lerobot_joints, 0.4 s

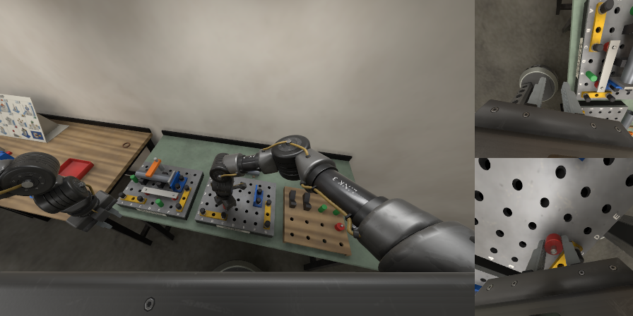R joints 69 -12 -114 69 -65 -12 48, 427 55 80, 0 0 -100, -83 -56 0, 31. L joints 88 78 -112 130 -71 -16 25, 310 449 227, 0 0 -100, 91 -42 0, 32. Torso joints 941. Base. Head 0 51. Camera 127 1 811, 63 0 -78, 0 -100 0
{"right_j1.pos": 69.3, "right_j2.pos": -11.7, "right_j3.pos": -113.5, "right_j4.pos": 69.3, "right_j5.pos": -65.1, "right_j6.pos": -12.2, "right_j7.pos": 48.3, "right_grip.pos": 28, "left_j1.pos": 87.8, "left_j2.pos": 78.1, "left_j3.pos": -112.2, "left_j4.pos": 130.3, "left_j5.pos": -71.1, "left_j6.pos": -15.9, "left_j7.pos": 24.8, "left_grip.pos": 29, "t1.pos": 940.9, "forward.pos": 0.0, "left.pos": 0.0, "turn_left.pos": 0.0, "pan.pos": 0.1, "tilt.pos": 51.1}

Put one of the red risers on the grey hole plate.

{"right_j1.pos": 68.2, "right_j2.pos": -11.9, "right_j3.pos": -114.3, "right_j4.pos": 67.5, "right_j5.pos": -64.0, "right_j6.pos": -12.3, "right_j7.pos": 47.1, "right_grip.pos": 16, "left_j1.pos": 87.8, "left_j2.pos": 78.1, "left_j3.pos": -112.2, "left_j4.pos": 130.3, "left_j5.pos": -71.1, "left_j6.pos": -15.9, "left_j7.pos": 24.8, "left_grip.pos": 29, "t1.pos": 941.0, "forward.pos": 0.0, "left.pos": 0.0, "turn_left.pos": 0.0, "pan.pos": 0.1, "tilt.pos": 51.1}
